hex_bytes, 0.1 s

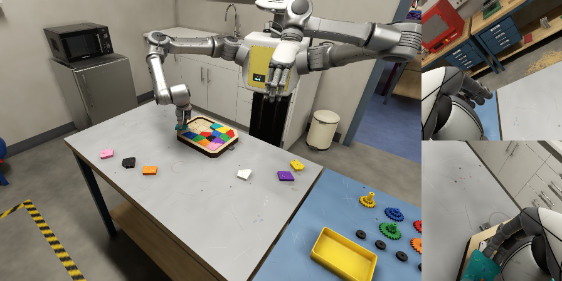R -146 618 998, -10 99 -9, 15 10 98, 30, tips 15 27 134, 26 74 136, 7 74 135, -11 46 61. L 201 304 704, 0 100 0, 42 0 91, 104, tips 9 10 133, 25 -112 135, 7 -113 135, -11 -113 131. Base. Camera 1543, 0 58 81, 100 0 0

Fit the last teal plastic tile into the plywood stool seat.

7E88DC7E382480D9C3D938008008008008008008008008008008008008068007FF800800800000800800800800800800800800800800800800800800800
